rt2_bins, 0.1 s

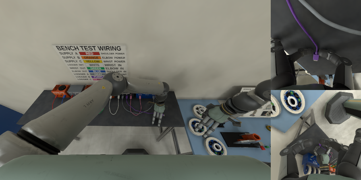R 335 -406 163, 5 17 -98, -81 59 6, 15, tips 0 -17 129, 23 103 129, 0 16 130, -23 101 130. L 441 -197 0, -12 -14 -98, 91 -42 -6, 13, tips 0 16 128, 23 -99 133, 0 -15 130, -23 -102 129. Base. Head 0 51. Camera 130 -4 702, 63 0 -78, 0 -100 0

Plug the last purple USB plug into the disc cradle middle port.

0 128 128 128 128 128 128 224 128 128 128 128 128 128 128 128 128 128 128 128 128 128 128 128 128 128 226 128 126 128 128 127 127 128 129 128 128 128 128 128 128 128 128 128
